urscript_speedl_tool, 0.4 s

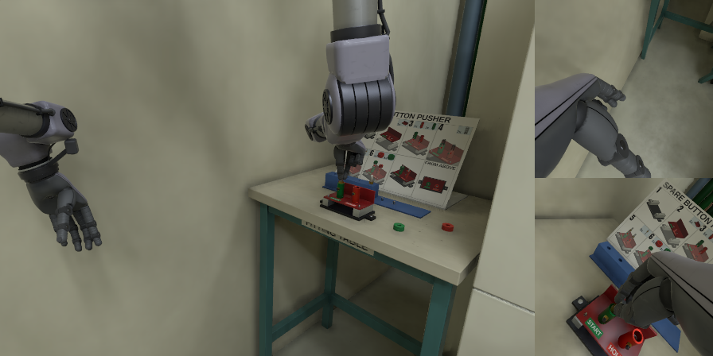R 222 286 941, -1 100 9, 46 -8 88, 0, tips 15 41 124, 21 56 125, 5 49 125, -12 43 56, -28 40 51. L -366 318 588, 34 79 -50, 2 -54 -84, 96, tips 15 12 123, 26 -105 124, 5 -106 125, -16 -106 122, -40 -102 103. Base. Camera 1253, 0 30 95, 100 -1 0

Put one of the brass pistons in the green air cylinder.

speedl(in_tool([0.000, -0.001, 0.007, 0.00, 0.00, 0.00]), a=5) # right
rq_move(255) # right
set_thumb([0.000, 0.000, 0.000]) # right
set_index([0.000, 0.000, 0.000]) # right
set_middle([0.000, 0.000, 0.000]) # right
set_ring([0.000, 0.000, 0.000]) # right
set_little([0.000, 0.000, 0.000]) # right
speedl(in_tool([0.000, 0.000, 0.000, 0.00, 0.00, 0.00]), a=5) # left
rq_move(0) # left
set_thumb([0.000, 0.000, 0.000]) # left
set_index([0.000, 0.000, 0.000]) # left
set_middle([0.000, 0.000, 0.000]) # left
set_ring([0.000, 0.000, 0.000]) # left
set_little([0.000, 0.000, 0.000]) # left
set_base([0.000, 0.000, 0.000])
